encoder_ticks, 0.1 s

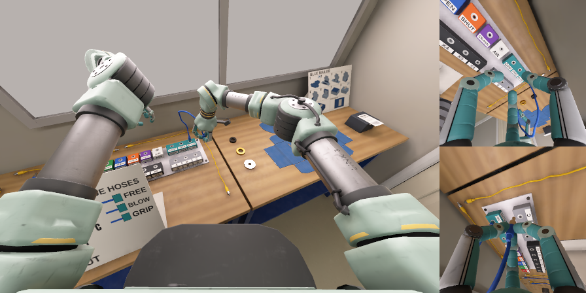R joints 90 0 -95 59 -114 84 61, 620 81 154, 16 19 -97, -89 45 -6, 7, tips 0 -15 143, 9 4 142, -9 5 143. L joints 104 -7 111 56 48 101 -62, 653 336 233, 13 -17 -98, 96 27 8, 37, tips 0 27 147, 23 -13 146, -23 -14 147. Torso joints 438. Base. Head 0 46. Camera 110 5 624, 69 0 -72, 0 -100 0
3069,2052,965,2721,748,3005,2747,7,0,-15,143,9,4,142,-9,5,143,3237,1963,3314,2687,2596,3198,1344,37,0,27,147,23,-13,146,-23,-14,147,438,0,0,2048,2049,2570

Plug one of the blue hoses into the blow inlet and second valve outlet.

3066,2062,967,2722,751,3003,2740,17,0,12,125,-12,-15,121,11,-14,125,3236,1953,3311,2684,2596,3198,1355,38,0,27,147,23,-13,146,-23,-14,147,438,-18,40,2077,2049,2570
